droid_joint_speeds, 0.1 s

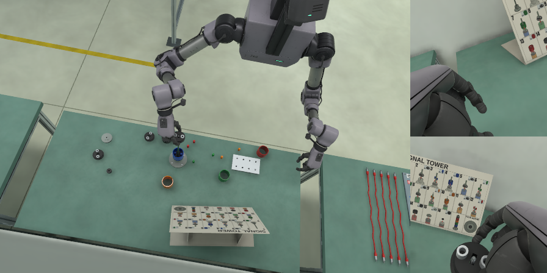R joints 15 49 121 60 -84 36, 502 -349 314, -3 38 -93, 100 -1 -4, 36, tips 16 9 124, 23 75 126, 5 45 63, -12 43 56, -28 40 50. L joints 1 16 122 24 -83 23, 469 279 160, -1 -30 -95, -99 -10 4, 14, tips 15 -26 125, 22 -67 126, 5 -43 74, -11 -40 66, -27 -37 59. Torso joints 481. Base. Camera 996 -265 1452, -42 3 -91, -15 98 10

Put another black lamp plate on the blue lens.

[-0.15, -0.08, -0.03, -0.11, 0.12, -0.08, 0.78, 0.000, 0.000, 0.000, 0.000, 0.000, 0.000, 0.000, 0.000, 0.000, 0.000, 0.000, 0.000, 0.000, 0.000, 0.000, -0.01, 0.01, 0.01, 0.01, 0.00, 0.01, 0.85, 0.000, 0.000, 0.000, 0.000, 0.000, 0.000, 0.000, 0.000, 0.000, 0.000, 0.000, 0.000, 0.000, 0.000, 0.000, 0.000, 0.000, 0.000, 0.00]
